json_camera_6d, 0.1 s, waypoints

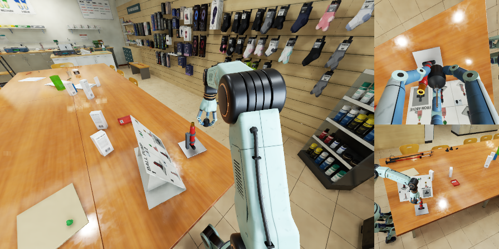R 111 -13 716, -1 80 60, -24 58 -78, 29, tips 0 -23 146, 20 10 146, -20 12 146. Base. Camera 651, 0 -81 -59
{"arm": {"position": [0.111, -0.013, 0.716], "rotation": [0.971, 0.148, -0.190, -0.241, 0.577, -0.781], "gripper": 0.029, "thumb": [0.000, -0.023, 0.146], "index": [0.020, 0.010, 0.146], "middle": [-0.020, 0.012, 0.146]}, "base": [0.000, 0.000, 0.000]}

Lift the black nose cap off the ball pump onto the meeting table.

{"arm": {"position": [0.171, 0.057, 0.756], "rotation": [0.904, 0.258, -0.342, -0.428, 0.536, -0.727], "gripper": 0.015, "thumb": [0.000, -0.009, 0.139], "index": [0.001, 0.000, 0.136], "middle": [-0.002, 0.003, 0.137]}, "base": [0.000, 0.000, 0.000]}
